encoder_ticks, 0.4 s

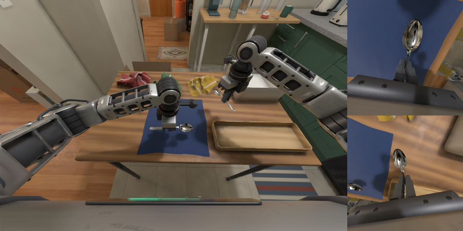R joints 58 42 -55 96 67 -104 18, 470 -229 966, 0 0 -100, 44 -90 0, 6. L joints 55 17 -74 104 58 -101 -12, 362 14 903, 0 -1 -100, -100 1 0, 7. Torso joints 475. Base. Head 0 54. Camera 113 0 1338, 58 0 -81, 0 -100 0
2707,2526,1422,3135,2813,870,2248,6,2672,2243,1205,3231,2709,901,1912,7,475,0,0,2048,2048,2666

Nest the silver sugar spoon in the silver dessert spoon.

2707,2531,1421,3145,2818,869,2222,5,2656,2223,1187,3216,2686,918,1921,4,475,0,0,2048,2049,2666
